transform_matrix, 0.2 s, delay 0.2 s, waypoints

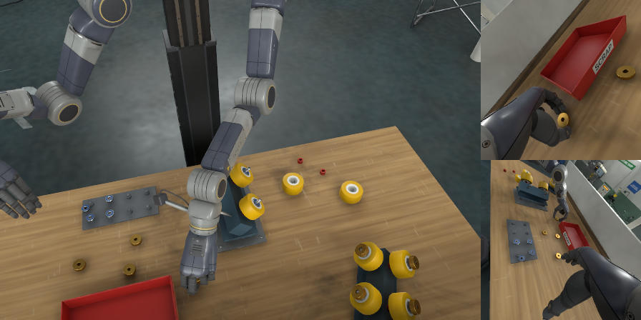R 389 -492 153, 0 1 -100, 71 70 0, 96, tips 15 -12 123, 21 106 124, 4 106 125, -13 107 122, -28 104 102. L 623 -132 18, 0 -1 -100, -91 42 0, 32, tips 15 -23 125, 23 -70 125, 6 -71 125, -10 -40 66, -22 -39 59. Base. Camera 1010 -122 870, -63 16 -76, 25 97 0
right matrix: -0.703 0.711 -0.003 0.389 0.711 0.703 0.005 -0.492 0.006 0.001 -1.000 0.153; gripper: 0.096; thumb: 0.015 -0.012 0.123; index: 0.021 0.106 0.124; middle: 0.004 0.106 0.125; ring: -0.013 0.107 0.122; little: -0.028 0.104 0.102
left matrix: -0.423 -0.906 0.002 0.623 -0.906 0.422 -0.007 -0.132 0.006 -0.005 -1.000 0.018; gripper: 0.032; thumb: 0.015 -0.023 0.125; index: 0.023 -0.070 0.125; middle: 0.006 -0.071 0.125; ring: -0.010 -0.040 0.066; little: -0.022 -0.039 0.059
base: 0.000 0.000 0.000

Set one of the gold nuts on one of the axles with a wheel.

right matrix: -0.703 0.711 -0.003 0.389 0.711 0.703 0.005 -0.491 0.006 0.001 -1.000 0.153
left matrix: -0.422 -0.906 0.002 0.623 -0.906 0.422 -0.007 -0.132 0.005 -0.004 -1.000 0.017; gripper: 0.031; thumb: 0.015 -0.022 0.125; index: 0.024 -0.069 0.125; ring: -0.010 -0.040 0.065; little: -0.021 -0.039 0.059
base: 0.000 0.000 0.001
